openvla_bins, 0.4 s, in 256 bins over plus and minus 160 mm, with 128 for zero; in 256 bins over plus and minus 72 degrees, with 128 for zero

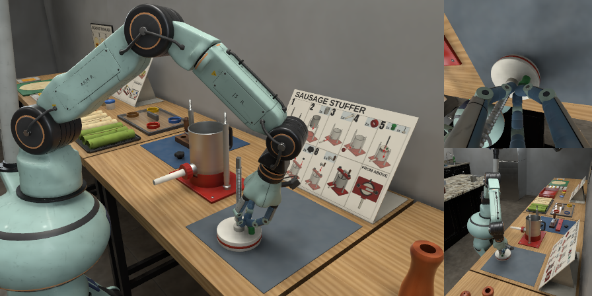R 62 178 855, -28 79 54, -6 55 -83, 1, tips 0 -12 147, 2 1 142, -11 5 147. Base. Camera 566, -3 -92 -40

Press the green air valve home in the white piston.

128 128 129 128 128 128 37 128 123 127 139 135 129 125 130 127 128 128 128
